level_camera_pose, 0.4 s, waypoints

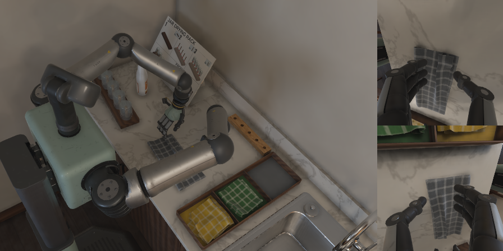R 156 1337 903, -24 96 -14, -78 -28 -56, 56, tips 0 -38 145, 23 36 147, 0 36 147, -23 36 146. L 11 1342 1096, -21 96 -19, 78 28 56, 52, tips 0 36 145, 23 -34 147, 0 -34 147, -23 -34 147. Base. Camera 2320, 6 76 64, 100 -8 0
R539834476476596486422472444056t500500500i500500500m500500500r500500500 L503836524479596481578528556052t500500500i500500500m500500500r500500500 B500500500

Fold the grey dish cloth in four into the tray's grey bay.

Rm500501500 L503836525479596481578529556052t500499500i500500499 B499494486
